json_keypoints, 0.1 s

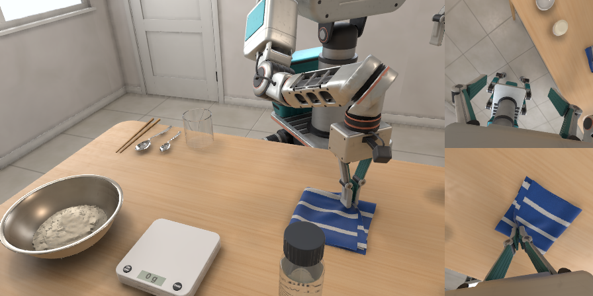R 636 -421 36, 0 0 -100, -7 -100 0, 3. L 495 -19 284, 0 0 -100, 0 -100 0, 144. Camera 1090 -861 534, -81 28 -52, 37 93 -7
{"right": {"points": [636.0, -420.8, 156.3, 637.0, -409.1, 36.3, 635.3, -432.3, 36.2]}, "left": {"points": [494.8, -19.2, 403.9, 495.0, -101.3, 284.0, 494.7, 62.7, 283.9]}}

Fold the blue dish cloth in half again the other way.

{"right": {"points": [636.0, -420.9, 156.2, 638.5, -389.1, 36.3, 633.8, -452.4, 36.2]}, "left": {"points": [494.9, -19.4, 403.8, 495.1, -101.4, 283.8, 494.7, 62.6, 283.8]}}
